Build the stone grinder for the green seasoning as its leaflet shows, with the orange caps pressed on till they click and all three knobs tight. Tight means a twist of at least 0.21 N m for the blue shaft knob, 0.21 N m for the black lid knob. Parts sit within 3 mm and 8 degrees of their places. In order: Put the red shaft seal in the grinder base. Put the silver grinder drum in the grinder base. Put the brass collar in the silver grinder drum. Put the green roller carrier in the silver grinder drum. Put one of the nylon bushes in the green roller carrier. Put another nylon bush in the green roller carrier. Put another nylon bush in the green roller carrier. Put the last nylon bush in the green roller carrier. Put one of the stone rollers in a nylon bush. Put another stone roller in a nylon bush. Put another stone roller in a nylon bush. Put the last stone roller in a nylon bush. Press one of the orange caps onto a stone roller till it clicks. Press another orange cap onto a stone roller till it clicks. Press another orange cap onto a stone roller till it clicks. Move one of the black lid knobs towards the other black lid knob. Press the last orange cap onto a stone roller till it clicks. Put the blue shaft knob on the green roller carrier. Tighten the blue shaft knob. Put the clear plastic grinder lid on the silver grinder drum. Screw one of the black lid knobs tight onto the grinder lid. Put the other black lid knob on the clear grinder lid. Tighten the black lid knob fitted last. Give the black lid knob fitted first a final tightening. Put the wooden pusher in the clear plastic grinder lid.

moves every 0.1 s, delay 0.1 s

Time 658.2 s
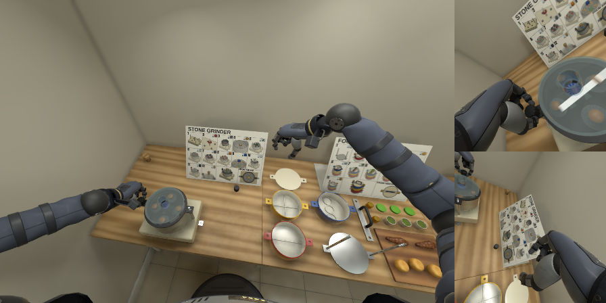C549 R551615350500600500428500570027t514518624i515575626m506544574r490540566l478539560e619588278 L413665326501600499489499401010t511472624i520437625m507456570r490458562l478460556e367576248 E500549

Lt499482497i502515496
Lt501482497i500514496
Li498513496
Lt497498500i504499500
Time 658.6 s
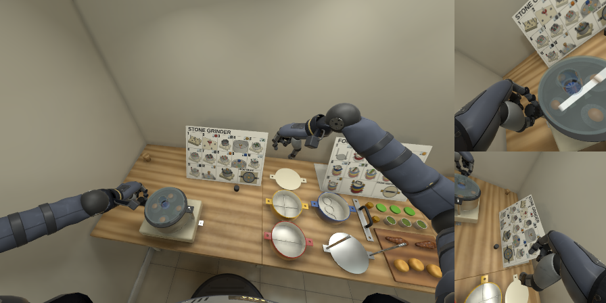C549 R551615350500600500428500570027t514518624i515575626m506544574r490540566l478539560e620588278 L412665326501600499490499401003t503468624i528443625m507456570r490458562l478460556e367576248 E500549

Lt495501500i505496500
Lt497502500i503495500
Lt504505500i497493501
Lt512507500i489492500
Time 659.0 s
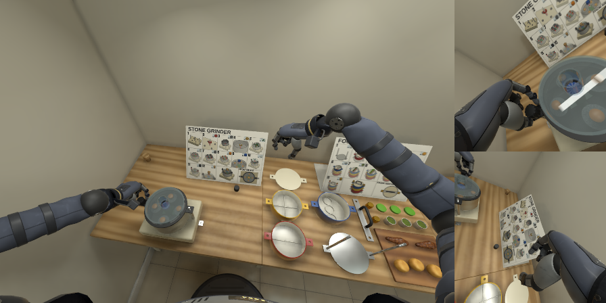C549 R551615350500600500428500570027t514518624i515575626m506544574r490540566l478539560e620588278 L412665326501600499489499401008t499470625i532439625m507456570r490458562l478460556e367576248 E500549

Lt516506500i484494500
Lt513502500i488498500
Lt507495499i494505499
Lt503488498i500512498
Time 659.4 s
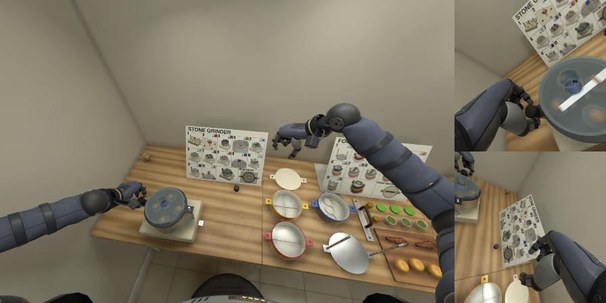C549 R551615350500600500428500570027t514518624i515575626m506544574r490540566l478539560e620588278 L412665326501600499489499401015t517474625i515433625m507456570r490458562l478460556e367576248 E500549

Lt501485497i502515497
Lt497486497i502514497
Li503514496
Lt496486496
